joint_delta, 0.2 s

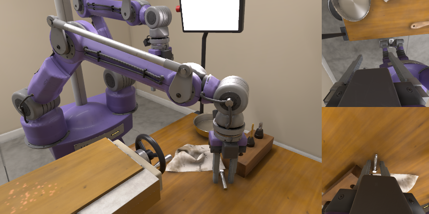R joints -24 44 99 -4 81 70, 550 92 12, 0 0 -100, -72 -70 0, 28. L joints 7 -34 88 1 80 -7, 200 205 165, 0 0 -100, 0 -100 0, 80. Torso joints 241. Camera 749 -278 420, -69 59 -43, 67 74 -6

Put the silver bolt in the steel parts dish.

R500504506500500500474 L501502501500501499500
